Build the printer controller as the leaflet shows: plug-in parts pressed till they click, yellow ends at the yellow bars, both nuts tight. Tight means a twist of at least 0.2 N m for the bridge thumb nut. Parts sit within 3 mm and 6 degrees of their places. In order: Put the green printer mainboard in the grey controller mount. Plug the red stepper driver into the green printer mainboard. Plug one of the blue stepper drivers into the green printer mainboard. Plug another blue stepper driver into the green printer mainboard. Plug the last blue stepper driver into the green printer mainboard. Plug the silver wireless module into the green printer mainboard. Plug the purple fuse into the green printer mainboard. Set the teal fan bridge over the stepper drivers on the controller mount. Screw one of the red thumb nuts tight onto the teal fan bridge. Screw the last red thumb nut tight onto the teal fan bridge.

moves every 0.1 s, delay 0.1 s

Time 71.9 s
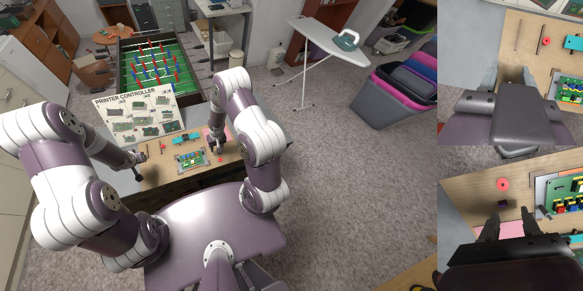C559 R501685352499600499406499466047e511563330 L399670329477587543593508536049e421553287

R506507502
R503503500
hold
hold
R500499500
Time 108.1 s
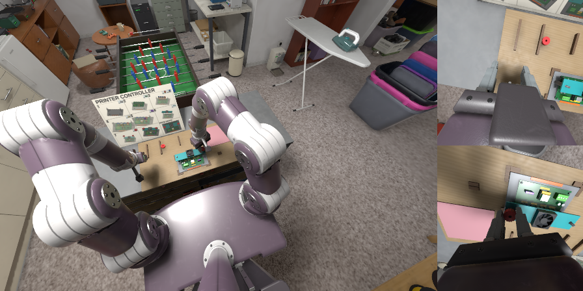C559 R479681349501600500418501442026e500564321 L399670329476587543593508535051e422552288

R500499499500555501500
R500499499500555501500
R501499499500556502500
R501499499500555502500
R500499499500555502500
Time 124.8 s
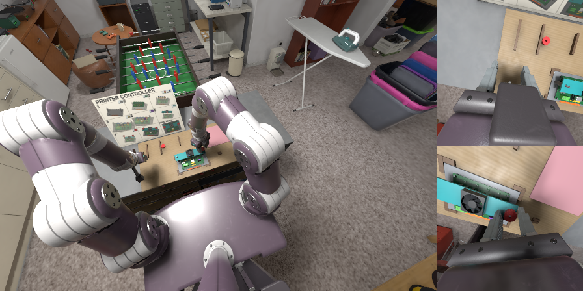C559 R479682349500600500561500579035e500564322 L399670329476587543593508535051e422552288

R501499499500450500500
R501500500500448500500
R501500500501448500500
R501499499501448500500
R501499499500448499500
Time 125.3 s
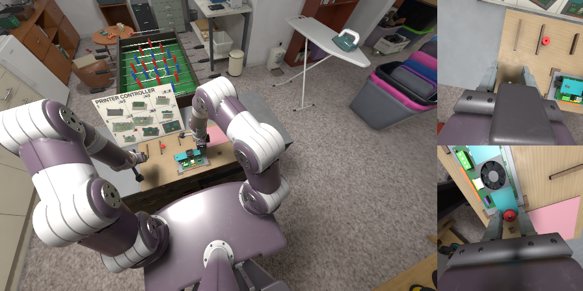C559 R479682349500600500471500596035e500564322 L399670329476587543593508535051e422552288

R501499499500448499500
R500499499500448500500
R501499499501448500500
R501499499501448500500
R501499499500448499500
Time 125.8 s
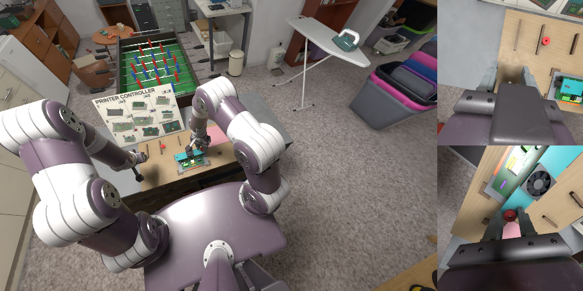C559 R479682349500600500402500520035e500564321 L399670329476587543593508535051e422552288

R501499500500447499500
R501500500501448500500
R501500499501449500500
R501499499500448499500
R500499499500448499500
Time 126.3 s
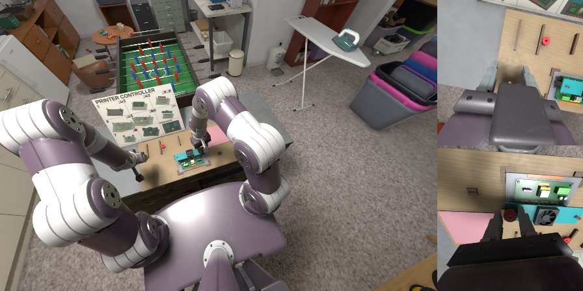C559 R479682349500600500429500429035e500564322 L399670329476587543593508535051e422552288

R500499499501448500500
R501499499501448500500
R501499499501448499500
R501499500500448499500
R501499500500449500500
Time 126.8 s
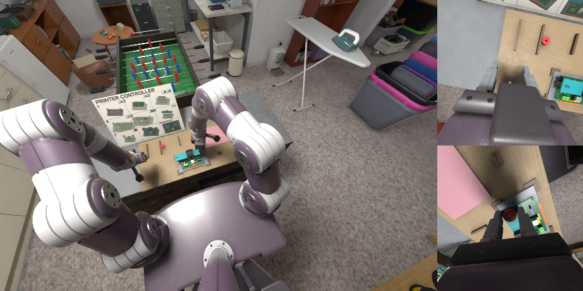C559 R479682349500600500520500402035e500564322 L399670329476587543593508535051e422552289

R501500499501449500500
R501500499501451500500
R501499499500470500500
R501499499500490500500
hold
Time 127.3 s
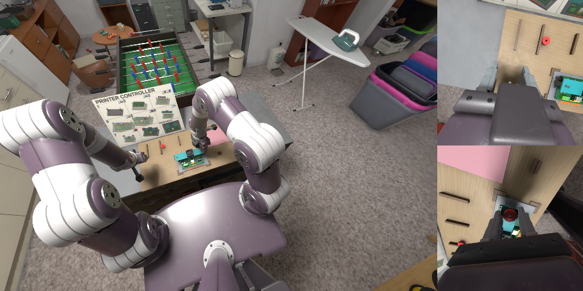C559 R479682349500600500575500434035e500564322 L399670329476587543593508535051e422552288

hold
hold
R501499500500500500465
hold
hold
hold
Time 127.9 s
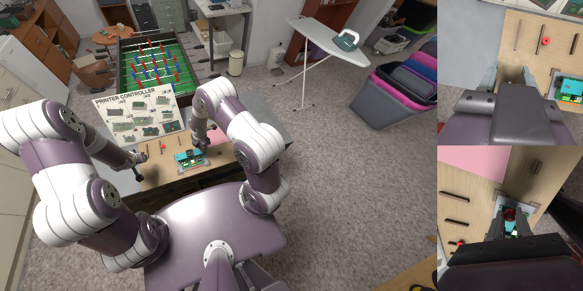C559 R479682349500600500576500434026e500564322 L399670329476587543593508535051e422552288

R501499499500512500500
R501499499500534500500
R501499499500550500500
R501499499500555501500
R501499499500555501500
